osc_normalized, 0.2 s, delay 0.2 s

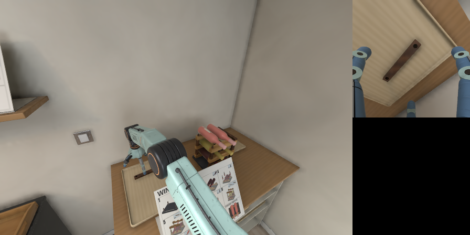R 691 112 122, 8 0 -100, 97 22 8, 142, tips 0 -82 146, 71 41 147, -71 41 147. Base. Camera 50 168 743, 80 -41 -44, -45 -89 0

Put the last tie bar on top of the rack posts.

[0.011, 0.007, -0.070, 0.010, 0.000, -0.053, -1.00, 0.000, 0.000, 0.000, 0.000, 0.000, 0.000, 0.000, 0.000, 0.000, 0.000, 0.000, 0.000]
